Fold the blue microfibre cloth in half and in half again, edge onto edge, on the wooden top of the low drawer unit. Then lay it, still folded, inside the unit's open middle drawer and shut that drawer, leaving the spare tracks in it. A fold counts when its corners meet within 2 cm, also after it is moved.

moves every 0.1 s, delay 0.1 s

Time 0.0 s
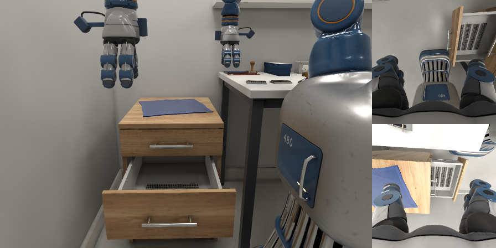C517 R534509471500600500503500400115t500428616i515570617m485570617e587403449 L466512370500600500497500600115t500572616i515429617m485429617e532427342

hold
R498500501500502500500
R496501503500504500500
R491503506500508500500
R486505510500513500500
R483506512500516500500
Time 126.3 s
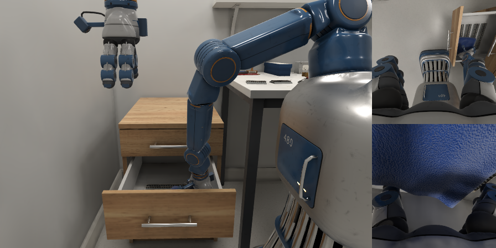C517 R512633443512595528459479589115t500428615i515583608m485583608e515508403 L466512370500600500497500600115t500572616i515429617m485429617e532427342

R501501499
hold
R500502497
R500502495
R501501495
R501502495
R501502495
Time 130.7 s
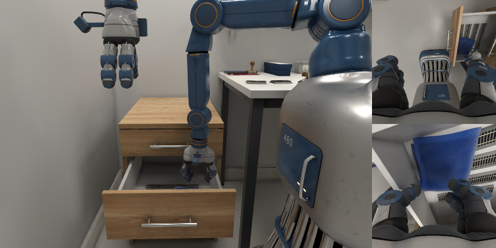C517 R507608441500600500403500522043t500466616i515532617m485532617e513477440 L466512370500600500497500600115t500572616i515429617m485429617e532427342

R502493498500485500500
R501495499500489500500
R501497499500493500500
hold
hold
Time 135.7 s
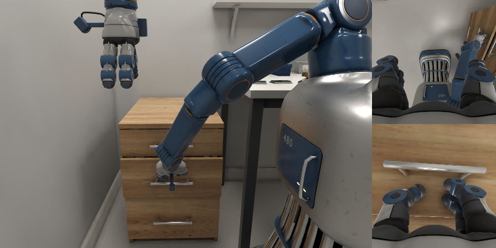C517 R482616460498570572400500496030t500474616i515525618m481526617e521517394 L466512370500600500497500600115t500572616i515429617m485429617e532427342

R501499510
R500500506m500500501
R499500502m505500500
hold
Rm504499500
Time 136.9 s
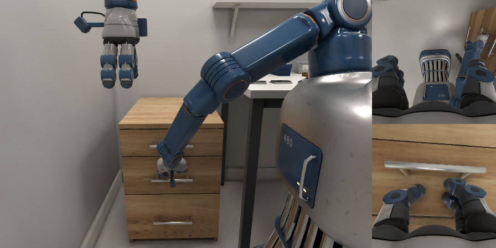C517 R482616465498570572400500496029t500474616i515525618m485525618e520517398 L466512370500600500497500600115t500572616i515429617m485429617e532427342

R500500506
R501499507
R501500508m497501501
R502500509m497502501
R501500500500500500500m494503502
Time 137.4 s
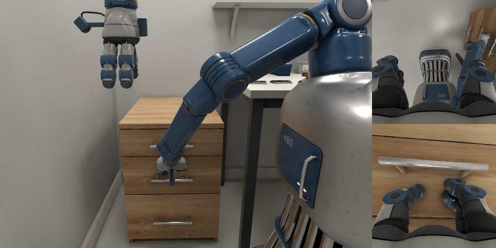C517 R481616467497570572400500496029t500474616i515525618m489524616e520517399 L466512370500600500497500600115t500572616i515429617m485429617e532427342

R502500498500501500500m492504502
hold
Rm494503501
hold
Rm493503502
R501499501501501500500t500496500i500503500m493507501
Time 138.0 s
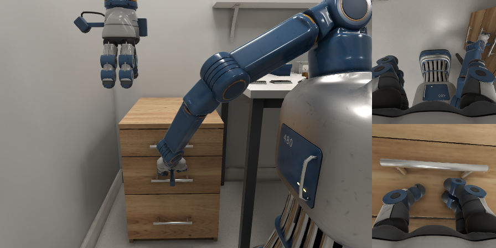C517 R482616467497570571400500496029t500474616i515525618m487525617e520517398 L466512370500600500497500600115t500572616i515429617m485429617e532427342

R501498497t500491500i500509500m492514501
R501496491t500486500i500514500m492521500
R500492482t500483500i500518500m495526498
R499487475m502515499
R497479473m505505500
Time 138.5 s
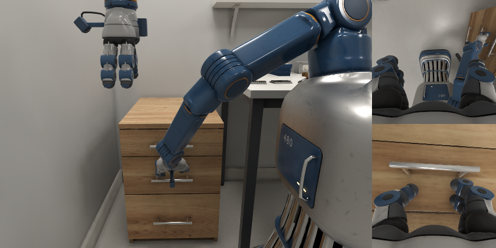C517 R482614461498569572400500497061t500459616i515539618m480545617e520515395 L466512370500600500497500600115t500572616i515429617m485429617e532427342

R496472472t500496500m505498500
R495467473
R494464475
R494466478
R495471481
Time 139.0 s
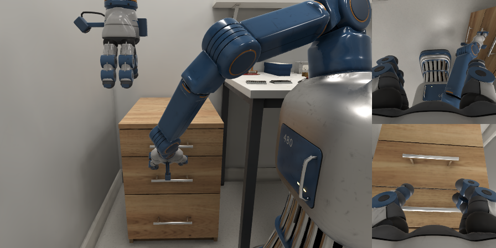C517 R479597446497569572400500497070t500453616i515545618m485546617e520500381 L466512370500600500497500600115t500572616i515429617m485429617e532428342

R496479487
R498486492
hold
R499498499
hold
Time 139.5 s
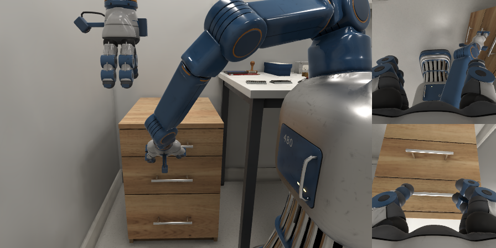C517 R478589441498569572400500497070t500453616i515545618m485546617e520491376 L466512370500600500497500600115t500572616i515429617m485429617e532428342

R500499500
hold
hold
hold
hold
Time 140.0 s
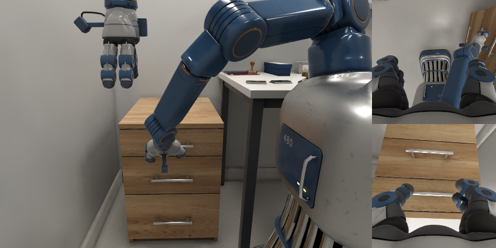C517 R478589441498569572400500497070t500453616i515545618m485546617e520491376 L466512370500600500497500600115t500572616i515429617m485429617e532427342

hold
hold
hold
hold
hold
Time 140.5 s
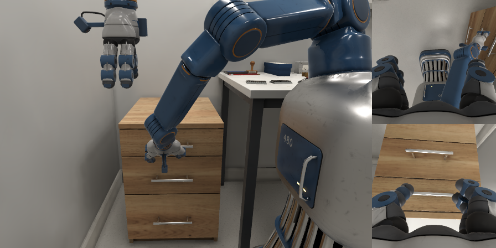C517 R478589441498569572400500497070t500453616i515545618m485546617e520491376 L466512370500600500497500600115t500572616i515429617m485429617e532427342

done
